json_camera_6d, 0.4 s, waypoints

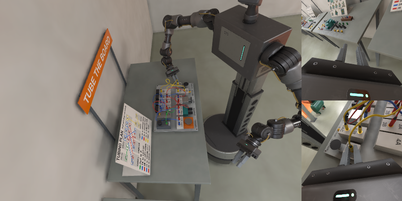R 230 -162 1576, 44 90 -2, -89 44 -16, 12. L 446 324 935, -58 81 7, -17 -20 96, 28. Base. Camera 2083, -18 -61 -77
{"right": {"position": [0.230, -0.162, 1.576], "rotation": [0.137, -0.086, -0.987, -0.886, 0.436, -0.161], "gripper": 0.012}, "left": {"position": [0.446, 0.324, 0.935], "rotation": [-0.796, -0.548, -0.257, -0.171, -0.204, 0.964], "gripper": 0.028}, "base": [0.000, 0.000, 0.000]}

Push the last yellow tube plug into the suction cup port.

{"right": {"position": [0.233, -0.153, 1.585], "rotation": [0.135, -0.085, -0.987, -0.885, 0.438, -0.159], "gripper": 0.000}, "left": {"position": [0.445, 0.325, 0.935], "rotation": [-0.797, -0.545, -0.260, -0.172, -0.208, 0.963], "gripper": 0.028}, "base": [0.000, 0.000, -0.001]}
